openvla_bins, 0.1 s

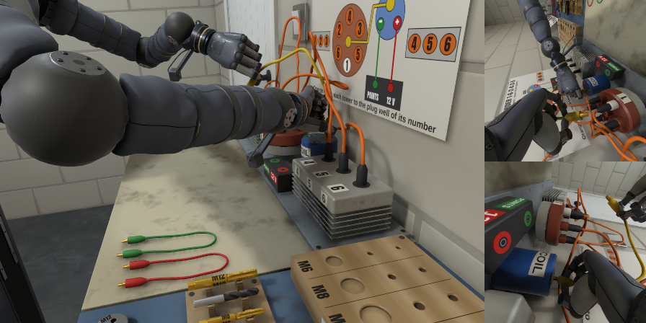R 188 -75 686, 88 25 41, -22 -53 82, 3, tips 16 33 107, 18 57 109, 7 46 62, -10 43 56, -22 42 51. L 46 -198 745, 86 32 40, -29 -34 89, 0, tips 17 -38 105, 22 -55 108, 6 -45 63, -10 -43 56, -22 -42 51. Base. Camera 321, -6 -93 -37

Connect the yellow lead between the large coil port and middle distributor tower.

128 129 128 128 128 128 0 129 130 126 129 126 126 128 128 128 128 128 128 128 128 128 128 128 128 128 128 128 0 128 128 128 128 128 128 128 128 128 128 128 128 128 128 128 128 128 128
